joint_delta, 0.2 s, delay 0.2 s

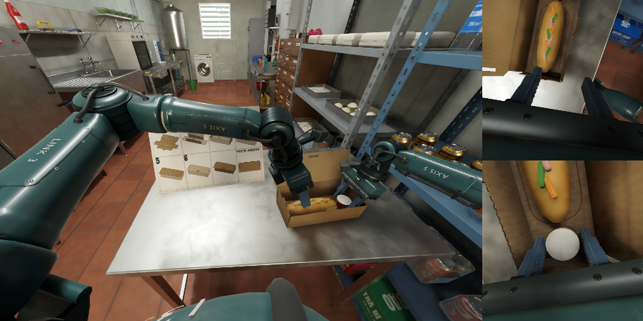R joints 81 42 -90 70 -79 81 -86, 540 -250 845, -10 24 -97, 93 37 0, 53. L joints 101 19 -96 104 -88 61 19, 426 -68 975, 15 -40 -91, -93 -37 1, 62. Torso joints 353. Base. Camera 114 19 1295, 78 17 -60, 21 -98 0

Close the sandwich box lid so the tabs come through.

R544509516516513551519500 L495471529354559539373461 B500500500
